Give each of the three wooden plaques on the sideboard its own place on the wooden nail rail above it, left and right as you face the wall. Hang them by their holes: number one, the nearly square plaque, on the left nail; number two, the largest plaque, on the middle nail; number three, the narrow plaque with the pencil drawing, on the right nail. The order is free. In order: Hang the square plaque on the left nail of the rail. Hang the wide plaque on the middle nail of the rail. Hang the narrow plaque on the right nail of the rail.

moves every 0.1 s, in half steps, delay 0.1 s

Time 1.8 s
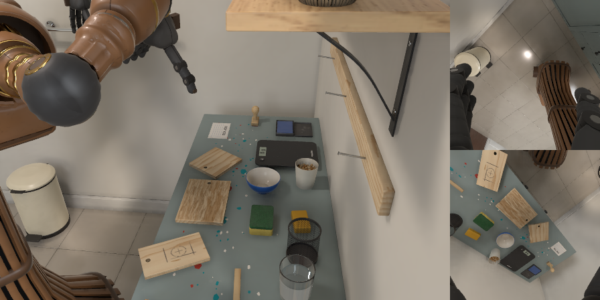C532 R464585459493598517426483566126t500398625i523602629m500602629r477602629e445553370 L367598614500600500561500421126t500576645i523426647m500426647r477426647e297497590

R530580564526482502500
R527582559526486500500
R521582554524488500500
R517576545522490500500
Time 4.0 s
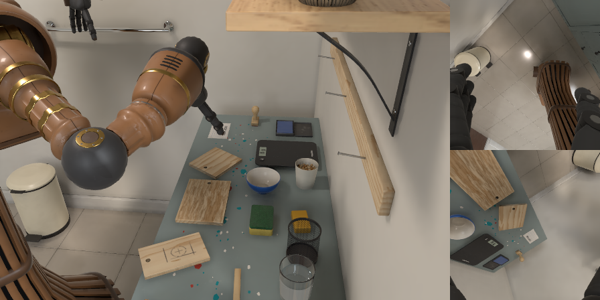C532 R473621481484585550417461540126t500398625i523602629m500602629r477602629e447583375 L367598614500600500561500421126t500576645i523426647m500426647r477426647e297497590

R526548500525494508500
R527552498531496507500
R525552496534500506500
R522550491532502503500
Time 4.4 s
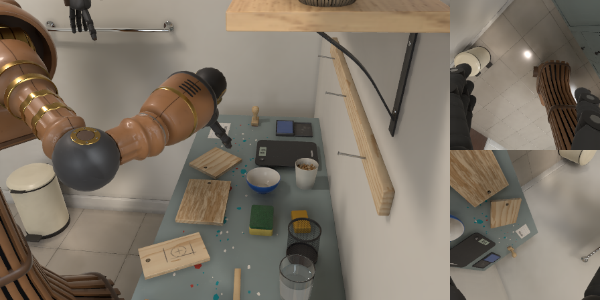C532 R479632482477572566418449527126t500398625i523602629m500602629r477602629e445581372 L367598614500600500561500421126t500576645i523426647m500426647r477426647e297497590

R516550488534502502500
R511546484535506500500
R507542481533508499500
R504540476531510497500
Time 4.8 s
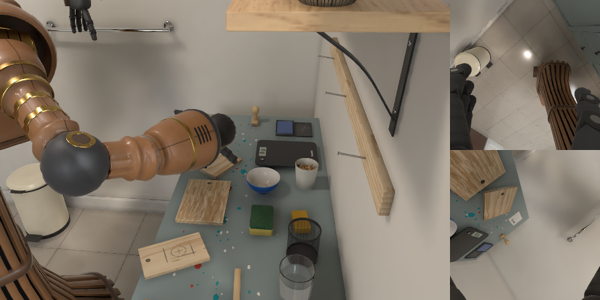C532 R482641480478555581420443517126t500398625i523602629m500602629r477602629e442582370 L367598614500600500561500421126t500576645i523426647m500426647r477426647e297497590

R498536475529514495500
R494530477526518492500
R491526480524520492500
R490520486520520491500e493488493
